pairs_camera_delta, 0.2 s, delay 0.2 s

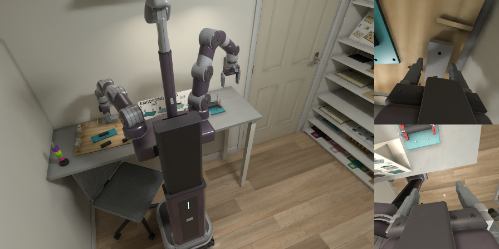R 280 -269 1476, 5 76 65, 94 -25 22, 94. L -595 -50 1731, 5 76 65, -32 -60 73, 67. Base. Camera 1094, -5 -76 -65

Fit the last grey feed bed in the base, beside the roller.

R: position x=+0 y=+0 z=+0 | L: position x=+0 y=+1 z=-1 rotation rx=+0.1 ry=+0.3 rz=+0.3 grip=-28 | base forward=+0 left=+0 turn_left=+0.0
